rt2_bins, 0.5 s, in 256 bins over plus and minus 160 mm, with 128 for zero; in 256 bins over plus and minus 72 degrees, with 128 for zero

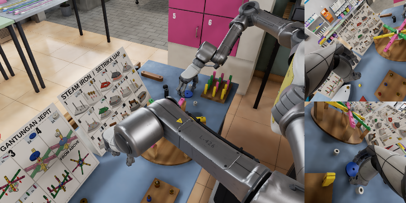R 530 -89 16, 1 2 -100, 48 88 2, 52, tips 13 17 134, 26 86 136, 7 85 135, -11 44 68. L 483 533 244, 0 0 -100, -92 40 0, 32, tips 15 -27 134, 25 -75 135, 7 -75 135, -11 -44 71. Base. Camera 205 849 804, 38 -65 -66, -87 -48 -2

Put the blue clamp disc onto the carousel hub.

0 128 129 134 128 128 128 132 128 128 128 128 129 128 128 128 128 128 127 129 128 128 128 128 128 128 176 128 128 128 128 128 128 128 128 128 128 128 128 128 128 128
